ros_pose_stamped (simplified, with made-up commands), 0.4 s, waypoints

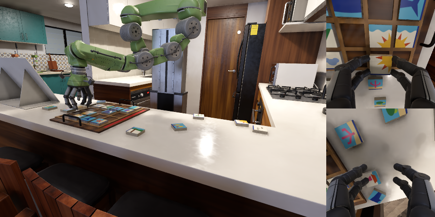R 429 -324 1014, 0 1 -100, -32 -95 -1, 60, tips 18 -38 147, 18 38 146, -18 38 147, -18 -37 147. L 553 -177 1009, 7 -5 -100, 100 0 7, 47, tips 18 32 146, 18 -31 146, -18 -32 146, -18 31 146. Base. Camera 1122 546 1225, -87 -42 -26, -44 90 2
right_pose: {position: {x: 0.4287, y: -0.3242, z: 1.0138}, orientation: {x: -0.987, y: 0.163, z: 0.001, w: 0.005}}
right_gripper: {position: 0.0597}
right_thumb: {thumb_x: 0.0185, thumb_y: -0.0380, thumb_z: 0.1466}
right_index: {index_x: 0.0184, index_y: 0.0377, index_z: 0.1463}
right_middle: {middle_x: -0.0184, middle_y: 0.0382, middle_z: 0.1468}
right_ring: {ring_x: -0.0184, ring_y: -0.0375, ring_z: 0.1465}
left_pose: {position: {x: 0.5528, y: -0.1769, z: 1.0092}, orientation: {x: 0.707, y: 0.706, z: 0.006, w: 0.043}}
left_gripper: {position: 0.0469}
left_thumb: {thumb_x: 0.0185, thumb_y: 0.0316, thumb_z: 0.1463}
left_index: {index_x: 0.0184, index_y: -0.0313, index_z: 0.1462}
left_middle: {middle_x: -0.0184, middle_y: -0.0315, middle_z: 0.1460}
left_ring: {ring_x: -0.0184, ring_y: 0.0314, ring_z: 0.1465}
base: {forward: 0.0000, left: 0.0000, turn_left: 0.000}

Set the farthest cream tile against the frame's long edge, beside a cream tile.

right_pose: {position: {x: 0.4288, y: -0.3240, z: 1.0138}, orientation: {x: -0.987, y: 0.163, z: 0.001, w: 0.005}}
right_gripper: {position: 0.0600}
right_thumb: {thumb_x: 0.0185, thumb_y: -0.0382, thumb_z: 0.1466}
right_index: {index_x: 0.0184, index_y: 0.0380, index_z: 0.1463}
right_middle: {middle_x: -0.0184, middle_y: 0.0380, middle_z: 0.1468}
right_ring: {ring_x: -0.0184, ring_y: -0.0378, ring_z: 0.1466}
left_pose: {position: {x: 0.5526, y: -0.1791, z: 0.9934}, orientation: {x: 0.704, y: 0.709, z: 0.006, w: 0.045}}
left_gripper: {position: 0.0322}
left_thumb: {thumb_x: 0.0185, thumb_y: 0.0211, thumb_z: 0.1439}
left_index: {index_x: 0.0184, index_y: -0.0146, index_z: 0.1426}
left_middle: {middle_x: -0.0184, middle_y: -0.0157, middle_z: 0.1424}
left_ring: {ring_x: -0.0184, ring_y: 0.0148, ring_z: 0.1428}
